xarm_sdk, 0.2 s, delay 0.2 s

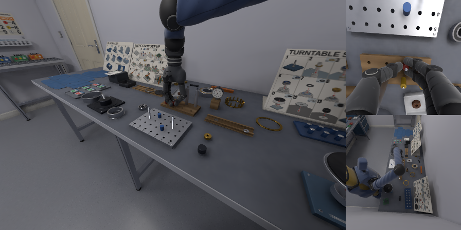R 667 -42 37, 0 0 -100, 59 81 0, 1, tips 0 -12 176, 15 10 178, -15 14 178. Base. Head -3 34. Camera 143 -8 314, 83 -4 -56, -5 -100 0
arm.set_servo_cartesian([667.4, -42.3, 37.3, -179.9, 0.2, 144.0])
arm.set_gripper_position(8)
arm.move_thumb(0.0, -12.3, 176.1)
arm.move_index(15.2, 9.8, 177.8)
arm.move_middle(-15.2, 13.6, 177.6)
base.move(0.0, 0.0, 0.0)
head.move(-3.0, 34.1)

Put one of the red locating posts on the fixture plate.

arm.set_servo_cartesian([668.2, -40.6, 67.1, -180.0, 0.2, 144.1])
arm.set_gripper_position(1)
arm.move_thumb(0.0, -6.9, 174.0)
arm.move_index(15.2, 6.8, 176.6)
arm.move_middle(-15.2, 8.6, 175.7)
